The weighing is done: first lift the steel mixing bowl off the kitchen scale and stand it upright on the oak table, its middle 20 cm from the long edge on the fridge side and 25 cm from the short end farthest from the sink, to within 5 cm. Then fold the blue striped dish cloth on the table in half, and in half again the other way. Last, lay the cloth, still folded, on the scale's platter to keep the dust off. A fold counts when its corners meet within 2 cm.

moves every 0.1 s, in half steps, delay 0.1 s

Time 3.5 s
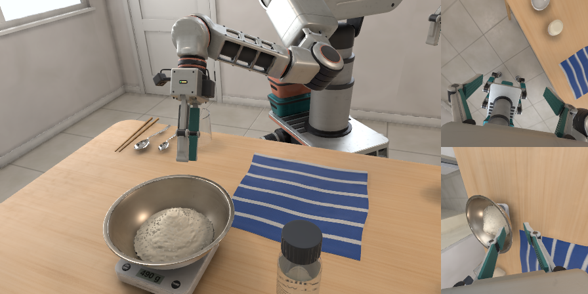C531 R474601410489585449521552583048e558575464 L641563464500600500407500464144e707489516

R500504486
hold
hold
hold
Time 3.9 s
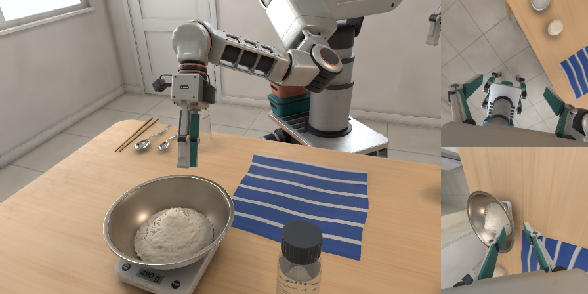C531 R474602407489584447518554582048e558576465 L641563464500600500407500464144e707489516

R497518489
R494538476
R491556464
R491564459
R492564460
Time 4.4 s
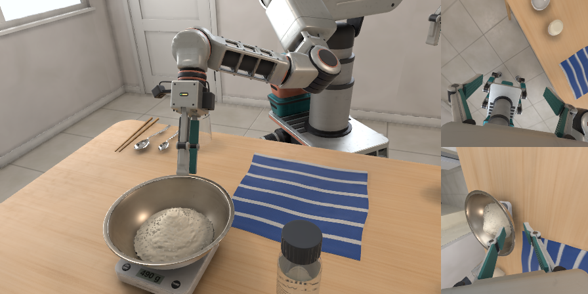C531 R474606404489584447518554582048e557577466 L641563464500600500407500464144e707490516

R492558463
R495540474
hold
hold
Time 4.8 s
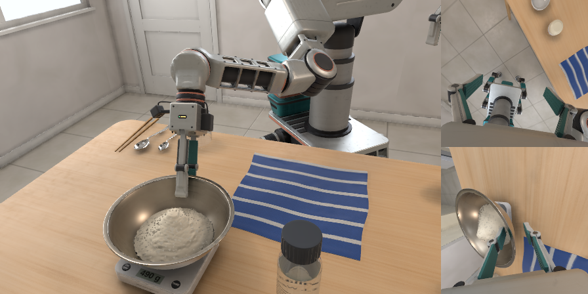C531 R473616398489584447518554582048e555580467 L641563464500600500407500464144e707490516

R499502499499500501460
R500502500500500500460
R500502500500500500460
R500500500500500500464
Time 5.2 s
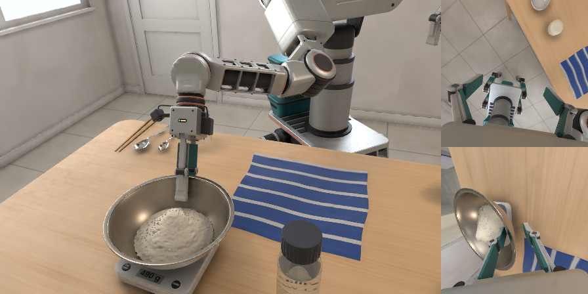C531 R472617398489584447518554582036e555580467 L641563464500600500407500464144e707489516

hold
hold
hold
hold
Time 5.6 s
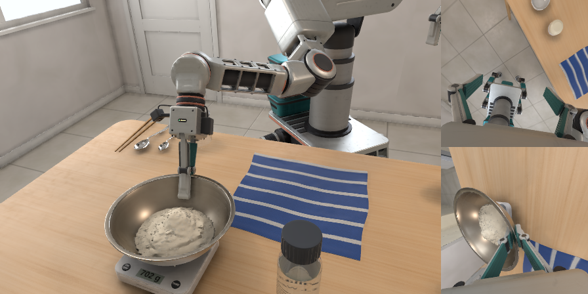C531 R472616398489584447518555582008e555580467 L641563464500600500407500464144e707489516

R500500500
R499486501
R499472501
R500458500
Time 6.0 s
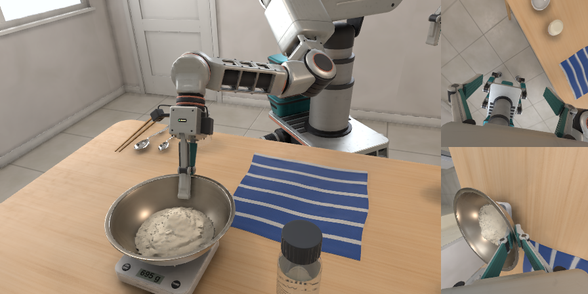C531 R472616398489584447518554582008e555580467 L641563464500600500407500464144e707490516

R501452499
R501460499
R500474500
hold
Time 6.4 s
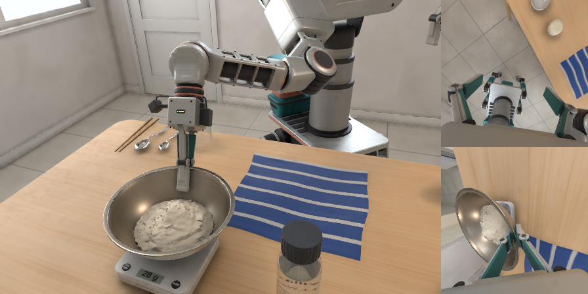C531 R472611398489585448518553583008e554577465 L641563464500600500407500464144e707489516

hold
R501494501496500501500
hold
hold
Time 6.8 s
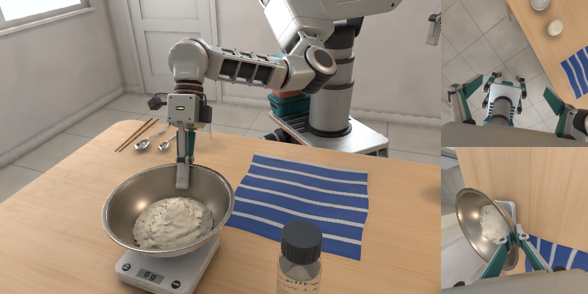C531 R472609398489585448518553583008e554577465 L641563464500600500407500464144e707489516

R482498504496500501500
R460498510
R433498517494500500500
R413498522494500500500
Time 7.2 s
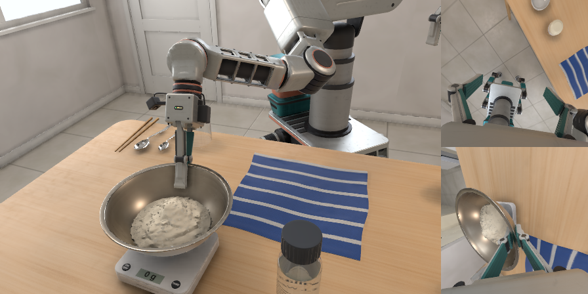C531 R470609398489584448518554583008e553577464 L641563464500600500407500464144e707489516

R398498526
R385500530
R379500532
R376498532
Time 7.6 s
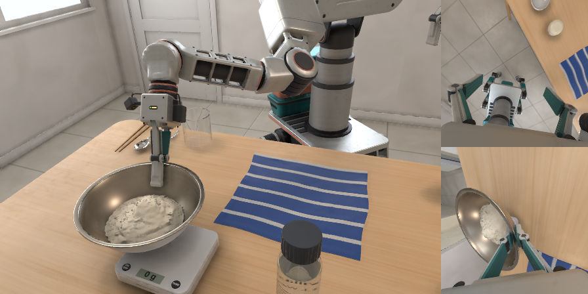C531 R456610402489584447518554582008e540577463 L641563464500600500407500464144e707489516

R375498534
R373498532
R376500532
R383502531
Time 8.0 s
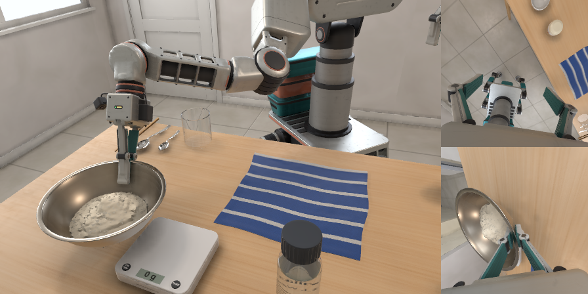C531 R436611407490584447518554582008e522574464 L641563464500600500407500464144e707490516

R399508527
R416516522
R436524517
R454530510
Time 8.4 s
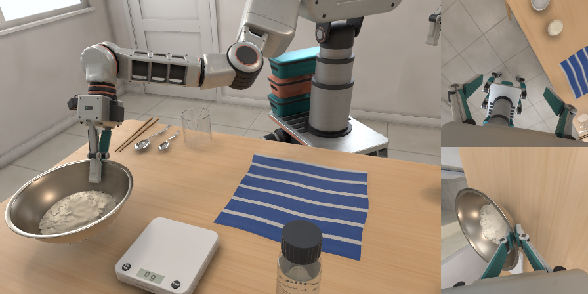C531 R419612411489584447518554582008e507571466 L641563464500600500407500464144e707490516

R470536509
R481538507
R489540505
R493540501499500501532
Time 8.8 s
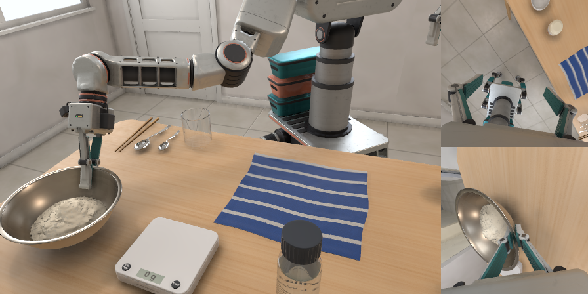C531 R413618413489584447518554582008e502570469 L641563464500600500407500464144e707490516

R497530500
hold
hold
R503504500500500500500
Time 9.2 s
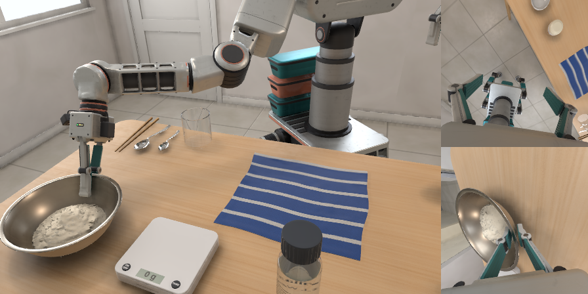C531 R412623413489584447518554582026e501571469 L641563464500600500407500464144e707489516

hold
R501498501
R503486509
R504472518
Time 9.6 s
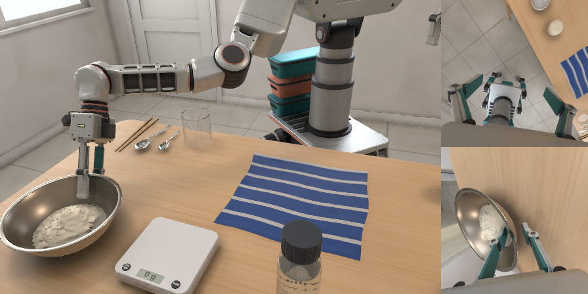C531 R412623413489584447518554582040e501571469 L641563464500600500407500464144e707490516

R505456528
R508448534e507508502
R508448531
R506456527
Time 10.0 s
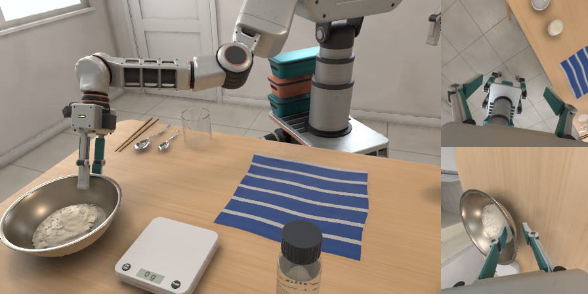C531 R413618417488584447518555582040e503572469 L641563464500600500407500464144e707489516

R504470518
hold
hold
hold
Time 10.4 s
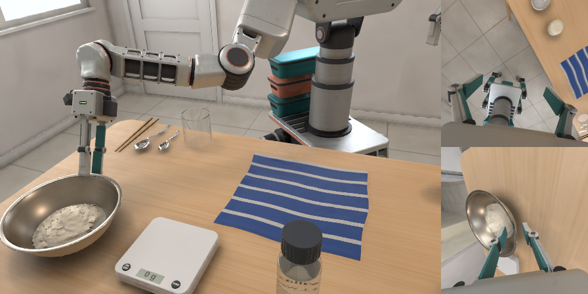C531 R414612420488584447518555582040e503573469 L641563464500600500407500464144e707489516

hold
hold
R523490501501504499497
R547480503503508497495
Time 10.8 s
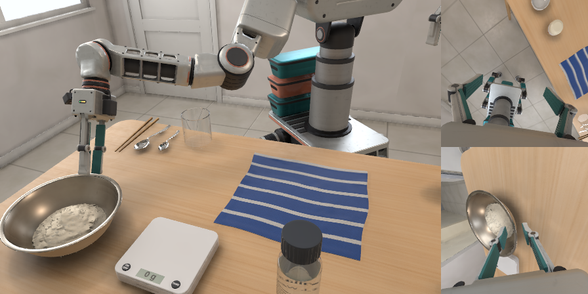C531 R414612420489584447518554582040e503573469 L641563464500600500407500464144e707489516

R579464502506512494500
R595456504509516495500e578522483
R576464502e552534503
R548478501504508496500e514546526
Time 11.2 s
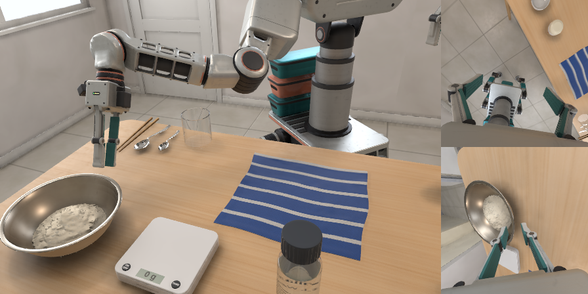C531 R425607421487586450524552582035e511575467 L641563464500600500407500464144e707489516

Re479554545
Re462554556
Re455550560
Re453544561
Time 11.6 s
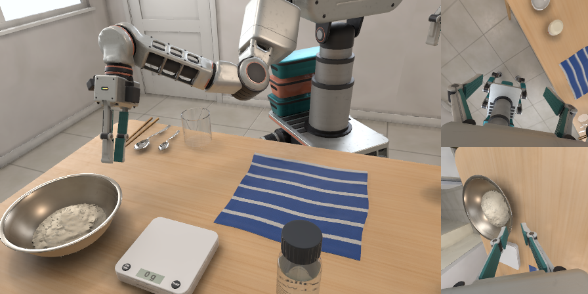C531 R429605421486587452527550582035e512583472 L641563464500600500407500464144e707490516

Re455538560
Re455534560
R500500500499500499497e456530558
R531492501500504497500e473530550
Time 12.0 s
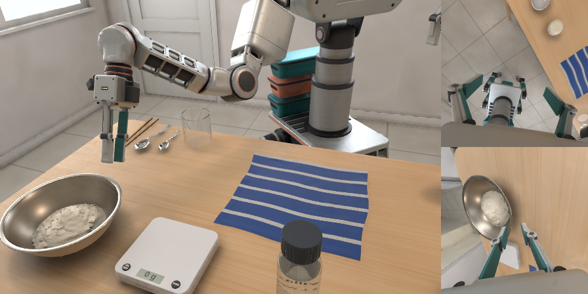C531 R429605421487587452527550582035e505589481 L641563464500600500407500464144e707489516

R572478503506510494500e496534542
R612470504507516493500e507538543
R634472505510520490500e507538545
R643484505512522489500e503536550
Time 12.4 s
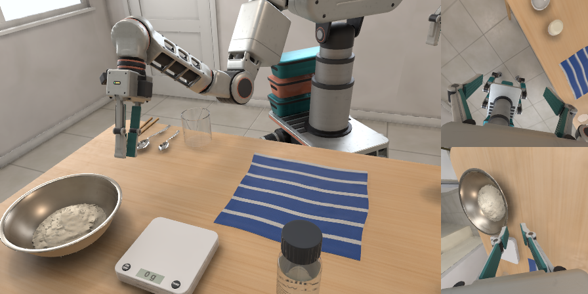C531 R440601421486588455533547582032e503594489 L641563464500600500407500464144e707490516

R646494505512524489500e496530548
R647500504512524489500e475522555
R648504502510524488500e433504566
R647508504512524486500e401480570
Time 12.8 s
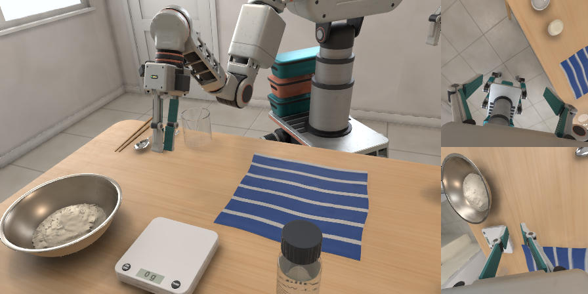C531 R462600422484591462546541579032e503600497 L641563464500600500407500464144e707490516

R648512508512524486500e390458555
R650514509513522485500e400444529
R651514511512522486500e422440502
R650514509513522488500e443438477
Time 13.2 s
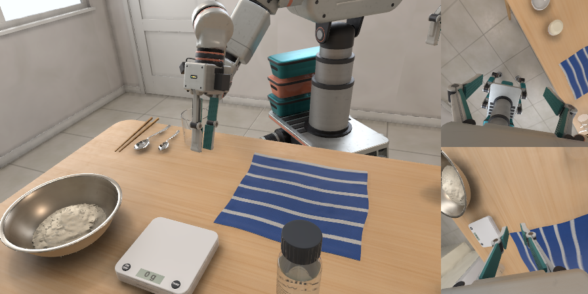C531 R485601422485594470558533574032e488595506 L641563464500600500407500464144e707489516

R647512509513524488500e461440459
R647510509512524486500e480444444
R646510508512524486500e497450433
R646508508512524486500e513456427
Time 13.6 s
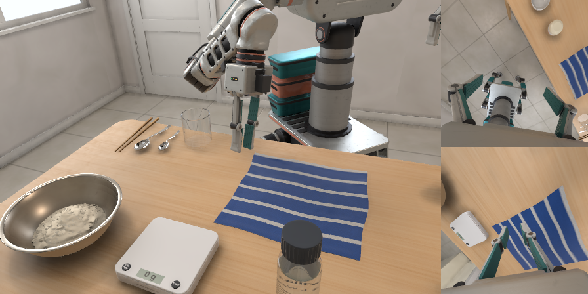C531 R508603423487597478569525568032e480586501 L641563464500600500407500464144e707489516

R644508506512524486500e529464423
R644508506512524486500e546474423
R646512505510524488500e560484426
R644518503510524488500e574496432
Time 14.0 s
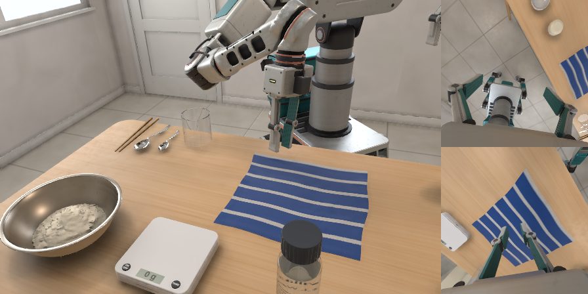C531 R531605425490599486578516560032e483579489 L641563464500600500407500464144e707490516

R644526503510524488500e585510438
R644534503510524488500e595522449
R643540502509522489500
R639544503509522489500
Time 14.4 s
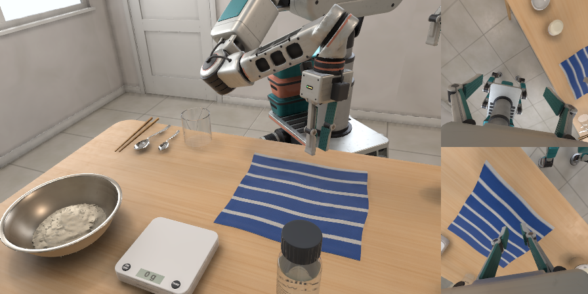C531 R553610426494600494586508550032e495579479 L641563464500600500407500464144e707490516

R631546505509520489500
R613542503507518490500
R590536502504514493500
R562524501503510494500
